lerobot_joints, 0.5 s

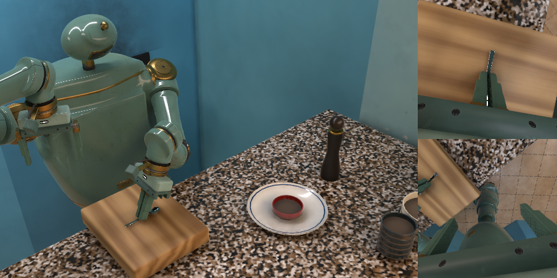R joints 135 55 -95 114 -105 138 -143, 305 -249 234, 0 0 -100, -42 -91 0, 110. L joints 59 -22 -24 76 142 163 70, 450 -110 66, 0 -41 -91, -100 0 0, 4. Torso joints 655. Camera 1272 -524 851, -67 52 -53, 63 78 -3
{"right_j1.pos": 135.1, "right_j2.pos": 55.1, "right_j3.pos": -94.9, "right_j4.pos": 114.4, "right_j5.pos": -104.8, "right_j6.pos": 137.7, "right_j7.pos": -143.1, "right_grip.pos": 100, "left_j1.pos": 58.7, "left_j2.pos": -21.8, "left_j3.pos": -24.3, "left_j4.pos": 75.9, "left_j5.pos": 141.6, "left_j6.pos": 162.7, "left_j7.pos": 70.3, "left_grip.pos": 4, "t1.pos": 655.2}

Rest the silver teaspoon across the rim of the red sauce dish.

{"right_j1.pos": 135.1, "right_j2.pos": 55.1, "right_j3.pos": -94.9, "right_j4.pos": 114.4, "right_j5.pos": -104.8, "right_j6.pos": 137.7, "right_j7.pos": -143.2, "right_grip.pos": 100, "left_j1.pos": 63.6, "left_j2.pos": -20.8, "left_j3.pos": -25.4, "left_j4.pos": 74.4, "left_j5.pos": 144.5, "left_j6.pos": 165.0, "left_j7.pos": 71.5, "left_grip.pos": 0, "t1.pos": 655.3}
